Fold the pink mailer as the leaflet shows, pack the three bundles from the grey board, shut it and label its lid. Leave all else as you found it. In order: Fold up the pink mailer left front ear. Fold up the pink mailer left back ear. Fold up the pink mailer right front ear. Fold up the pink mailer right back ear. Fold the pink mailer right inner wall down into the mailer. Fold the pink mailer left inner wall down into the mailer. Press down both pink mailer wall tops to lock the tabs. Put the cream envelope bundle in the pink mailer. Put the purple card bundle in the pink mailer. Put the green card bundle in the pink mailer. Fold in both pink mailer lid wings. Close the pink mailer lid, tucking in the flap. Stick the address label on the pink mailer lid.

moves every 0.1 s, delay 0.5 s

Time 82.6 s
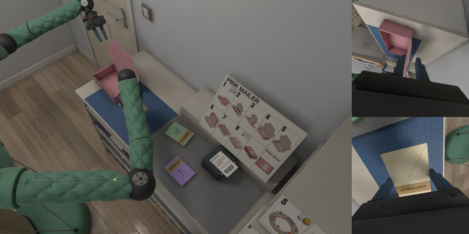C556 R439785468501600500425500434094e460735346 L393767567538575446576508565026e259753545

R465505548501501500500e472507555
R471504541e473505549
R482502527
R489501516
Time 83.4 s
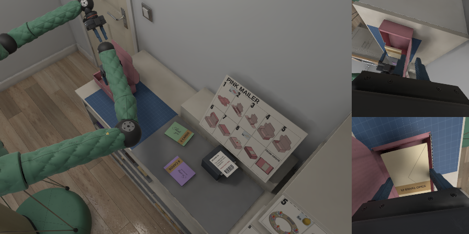C556 R409791515500600500424500435094e444738392 L393767568538575446576508565026e259753545

hold
hold
R500498498
R501498497
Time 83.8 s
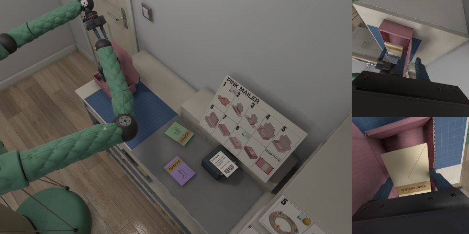C556 R406791520501600501424501435094e441738396 L393767567538575446576508565026e259753545

hold
hold
hold
R500506499
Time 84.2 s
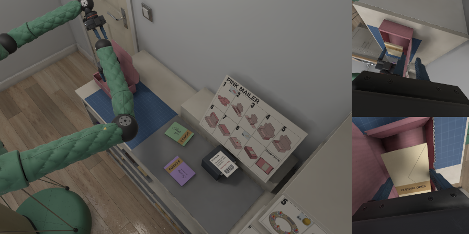C556 R406791520501600501424501435094e441738396 L393767567538575446576508565026e259753545

R501514499
R502522499
R503527499
R502529500
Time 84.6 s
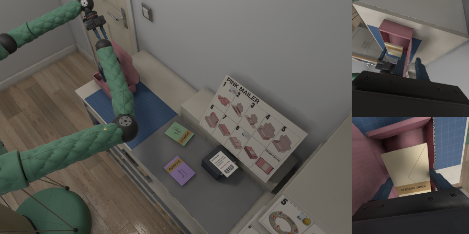C556 R407791519501600501424501435094e442738396 L393767567538575446576508565026e259753545

R500527500
R500521499
R501513499e493507508
R500506499
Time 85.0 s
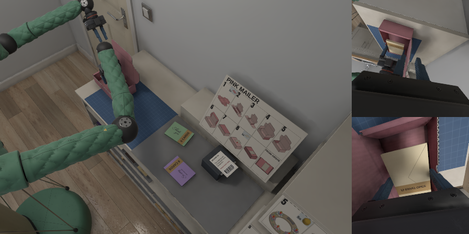C556 R407799520500600500424500435094e441743396 L393767567538575446576508565026e259753545

hold
R500498498
hold
R500498498500500500514
